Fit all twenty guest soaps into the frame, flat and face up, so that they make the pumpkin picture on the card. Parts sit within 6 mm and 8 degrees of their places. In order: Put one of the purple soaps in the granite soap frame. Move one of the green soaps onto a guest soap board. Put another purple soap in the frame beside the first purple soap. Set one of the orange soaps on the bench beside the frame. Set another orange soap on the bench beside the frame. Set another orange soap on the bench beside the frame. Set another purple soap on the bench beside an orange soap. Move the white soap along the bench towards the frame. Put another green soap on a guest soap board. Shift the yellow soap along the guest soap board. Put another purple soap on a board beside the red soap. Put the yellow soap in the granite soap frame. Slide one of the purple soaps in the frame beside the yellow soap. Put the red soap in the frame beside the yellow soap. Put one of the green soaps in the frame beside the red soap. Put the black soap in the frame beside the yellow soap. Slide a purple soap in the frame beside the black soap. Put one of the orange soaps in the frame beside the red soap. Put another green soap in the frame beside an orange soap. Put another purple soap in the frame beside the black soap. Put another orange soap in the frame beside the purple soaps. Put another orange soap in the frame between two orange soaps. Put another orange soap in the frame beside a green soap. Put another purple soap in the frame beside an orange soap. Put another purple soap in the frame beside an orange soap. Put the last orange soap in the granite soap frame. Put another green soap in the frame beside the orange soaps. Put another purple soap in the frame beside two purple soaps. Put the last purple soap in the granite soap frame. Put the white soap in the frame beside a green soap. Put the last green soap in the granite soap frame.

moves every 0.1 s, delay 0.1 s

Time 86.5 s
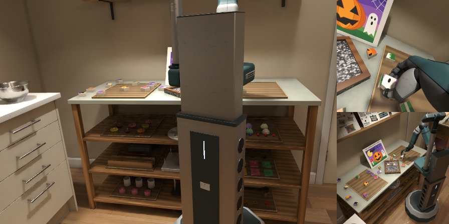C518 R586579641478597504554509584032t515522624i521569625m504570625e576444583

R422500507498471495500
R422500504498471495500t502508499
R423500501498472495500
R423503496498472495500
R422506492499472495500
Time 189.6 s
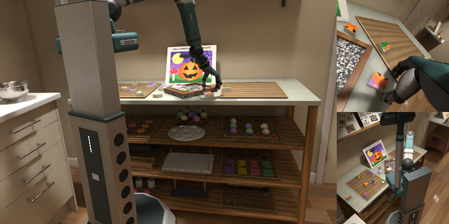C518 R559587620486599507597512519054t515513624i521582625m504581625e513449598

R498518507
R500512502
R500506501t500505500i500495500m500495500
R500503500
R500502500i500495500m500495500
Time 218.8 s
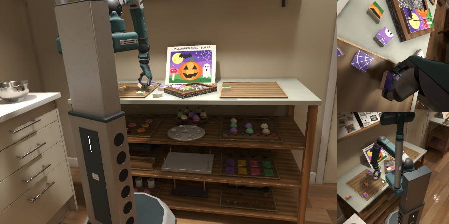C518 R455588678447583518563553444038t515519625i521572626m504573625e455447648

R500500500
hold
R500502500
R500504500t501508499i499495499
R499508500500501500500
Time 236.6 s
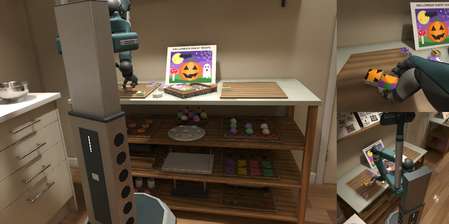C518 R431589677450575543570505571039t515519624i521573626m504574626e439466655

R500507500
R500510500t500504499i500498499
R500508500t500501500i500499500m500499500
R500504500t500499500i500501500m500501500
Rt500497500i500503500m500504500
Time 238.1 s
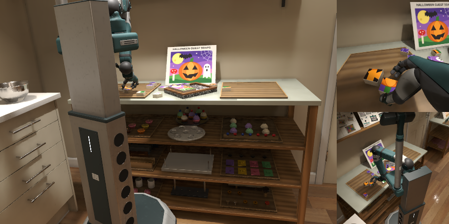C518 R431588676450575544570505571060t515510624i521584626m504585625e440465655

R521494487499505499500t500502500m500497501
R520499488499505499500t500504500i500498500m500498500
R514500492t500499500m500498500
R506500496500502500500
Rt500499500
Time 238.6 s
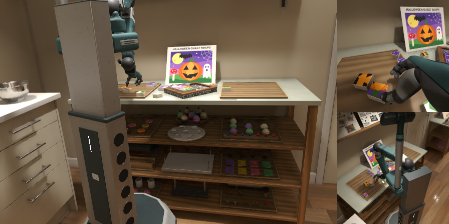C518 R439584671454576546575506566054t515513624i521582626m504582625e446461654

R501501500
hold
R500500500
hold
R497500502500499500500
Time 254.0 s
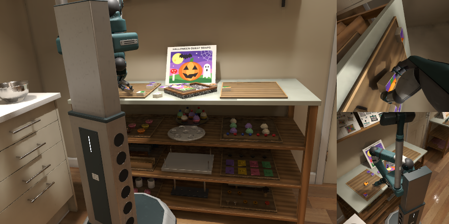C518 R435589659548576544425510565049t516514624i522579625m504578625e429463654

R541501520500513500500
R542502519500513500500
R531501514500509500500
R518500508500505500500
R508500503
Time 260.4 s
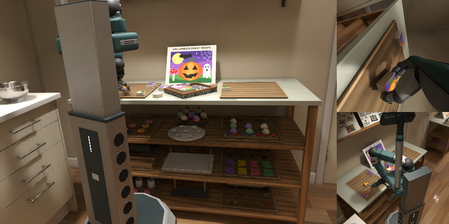C518 R429590662546575549420510559049t515514624i521578626m504577625e425462653

hold
R500501500
R500503500
R500505500500501501500
R500508500
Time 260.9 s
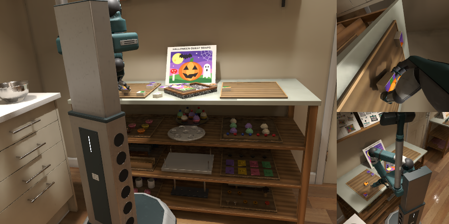C518 R428590662545575549420510559049t515514624i521578626m504577625e424463653

R500510500500501501500t500505500i500496500m500498500
R500507500500501501500t500501500i500499500m500499500
R500503500t500498500i500502500m500502500
Rt500496500i500504500m500504500
Rt500493500i500509500m500509500
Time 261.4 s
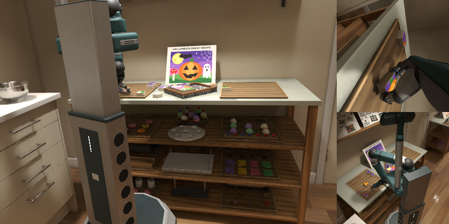C518 R428594663545575548421509561051t515512624i521579626m504578625e424466654

Rt500492500i500509500m500510500
Rt500495500m500507500
hold
R500496500
R500491500
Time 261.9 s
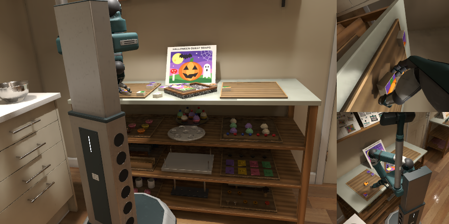C518 R428594663545575548421509561069t515505625i521589626m504589625e424466654

R500483499
R500477500t500503500i500498500m500498500
R500481499499500500500i500499500m500499500
R500491498498500500500t500502500m500498500
Rt500503500i500499500
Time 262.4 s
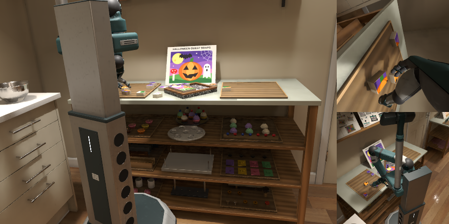C518 R428586662545576548421509560067t515506625i521588626m504588625e424457652

Rt500501500
Rt500503500m500499500
Rt500499500i500499500
Rt500499500
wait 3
R500501501
R500505502499500500500
R500511502
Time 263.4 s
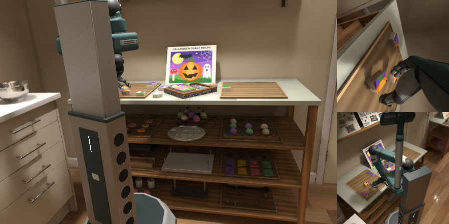C518 R428585662545576547421510560064t515507625i521586626m504586625e424456652

R500517502
R500521501t500503500i500497500m500496500
R500516500t500504500i500496500m500495500
R500508500t500504500i500496500m500495500
Rt500504500i500496500m500495500
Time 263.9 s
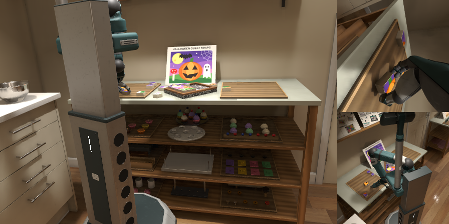C518 R428593663545577546421510560059t515509625i521584626m504583626e424464654

Rt500504500i500495500m500495500
Rt500504500m500495500
Rt500499500i500495500m500494500
Rt500501500i500499500m500499500
Rt500506499i500497499m500499499
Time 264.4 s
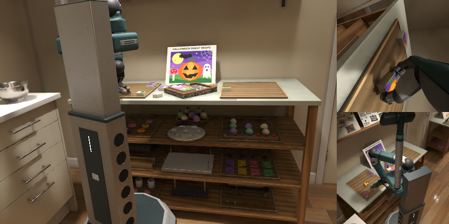C518 R428594663545577546421510560051t515513625i521579626m504577626e424465654

Rt500511499i500497499
Rt500509499m500498499
Rt500509499i500495499m500496499
R501494500
R501487500i500494500
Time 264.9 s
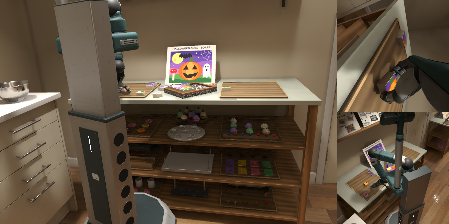C518 R428594663545577546421510560049t515514624i521579625m504578625e424465654

R501483500500501501500
R502481501499503502500
R509486506495512508500
R518493512490522514500
R526496517487532519500
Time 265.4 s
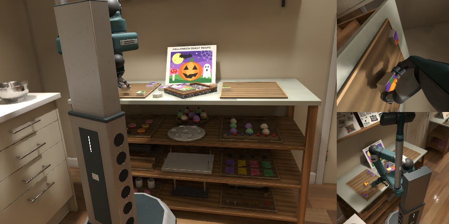C518 R430586664544580540426508567049t515514624i521578626m504577625e427455652

R532497519486540523500
R536497520486545525500
R538498520486547524500
R535499518488544521500
R531500515491538517500
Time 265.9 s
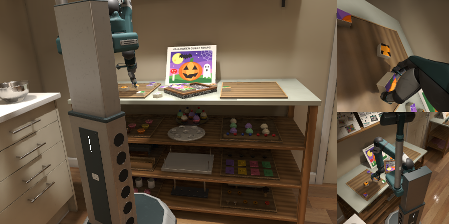C518 R446586672515599492488509599049t515514624i521578626m504577625e445443648

R522499510494527511500
R513499505497515506500
R506499502499506502500
R503500500
hold
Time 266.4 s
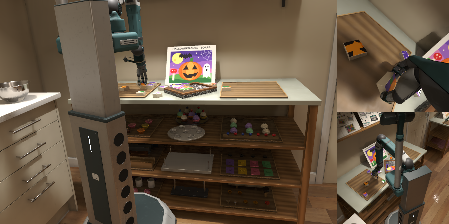C518 R454586676490598481528521594049t515514624i521578626m504577625e453441646

hold
R500501500
R500503500499501500500
R500507500499501501500
R499510500499502501500t501506500i500496500m500497500
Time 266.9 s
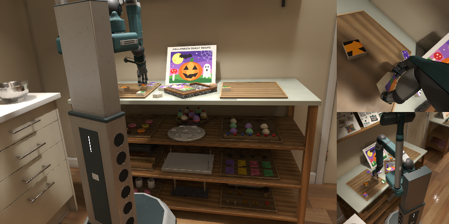C518 R455586676490598481528521594049t515514624i521578626m504577625e453442646

R499508500t500502500i500499500m500499500
R500504500t500499500i500501500m500501500
Rt500497500i500503500m500503500
R500501499t500495500i500505500m500505500
R500500499499500500500t500491500i500509500m500510500
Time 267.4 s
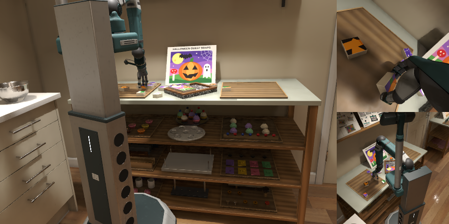C518 R454590676488597480530522593052t515512624i521580626m504579625e453445648

Rt500494500
R500500500500500500500t500497500
hold
R500501499502501500500
R499503499504502500500
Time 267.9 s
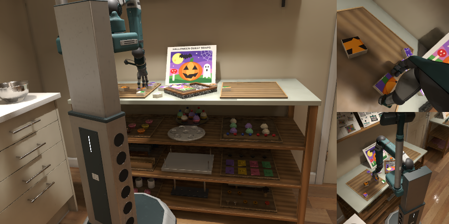C518 R454590676488597480529523593069t515505624i521588626m504588625e453445648

R498507497508504501500
R498509496512506501500t500506500i500496500m501495500
R499506497509504501500
R499503498m500495500
R499502500t500505500i500496500m500495500
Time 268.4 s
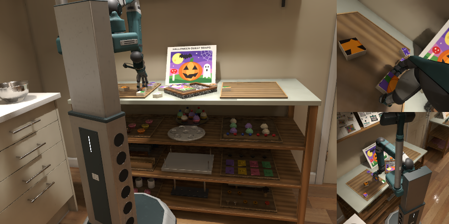C518 R453593675486599493536511593064t515508624i521586626m504586625e454450650

R500501500t500504500i500496500m500495500
Rt500504500i500496500m500495500
Rt500504500i500495500m500495500
Rt500499500i500495500m500499500
Ri500495500
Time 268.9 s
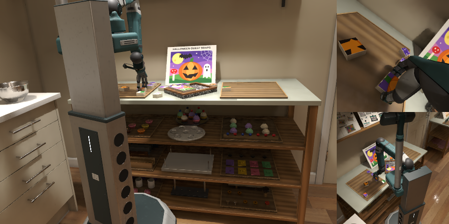C518 R453593675486599495536510593051t515513624i521580626m504579626e454451650

Rt500503500i500499500m500498500
Rt500509499i500498499m500497499
Rt500511499i500497499m500497499
Ri500495499m500496499
hold
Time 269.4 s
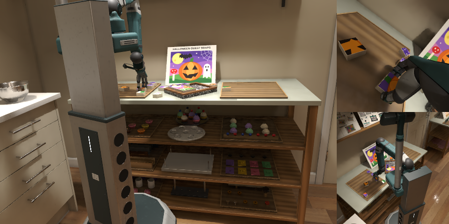C518 R453593675486599495536510593049t515514624i521578625m504578625e454451650

hold
R500494500
R500487500
R501476500500501500500
R505469500500502500500
R516476498500504500500
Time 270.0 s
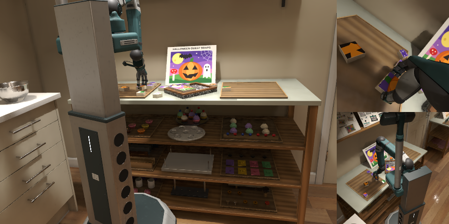C518 R453588675486599495536510593049t515514624i521578625m504578625e453445648

R529488496500508500500
R547495494500513500500
R561498492500516500500
R567500491501517500500
R568501490501517500500
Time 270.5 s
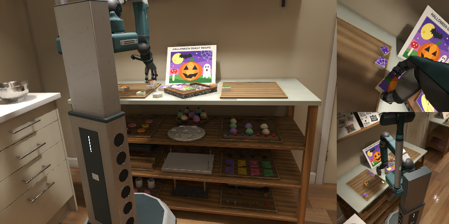C518 R473581673485599498553510584049t515514624i521578625m504578625e466438641

R569501489500517500500
R570499489500516500500
R571499488501515499500
R569499487501514499500
R560500489500512499500t502508499
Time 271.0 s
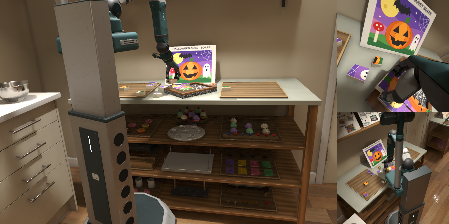C518 R509581667485599504576509564049t515514624i521578625m504578625e486440630

R550500491500509499500
R534499494500506499500
R518499496
R507500497
hold
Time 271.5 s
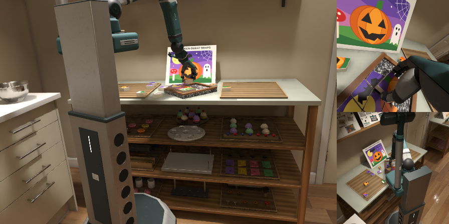C518 R530581664486599506585509553049t516514624i521578625m504578625e495443623

Rt499508499
hold
hold
R500501500
R501504500499499499500
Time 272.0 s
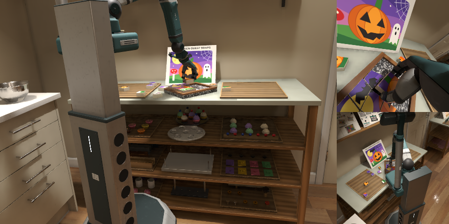C518 R531581663486599506585508552049t516514624i521578625m504578625e495443623

R501509499
R500512499
R500512500500500500500
R499510500
R498506500
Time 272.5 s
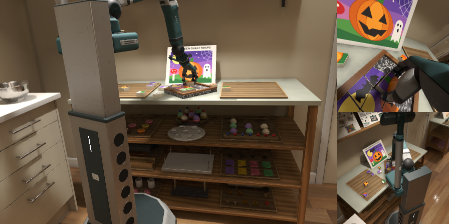C518 R531586663487599505584508553049t516514624i521578625m504578625e497447624

R497502500
R497501501
R497501503
R498501502499500501500
R499502501498500503500
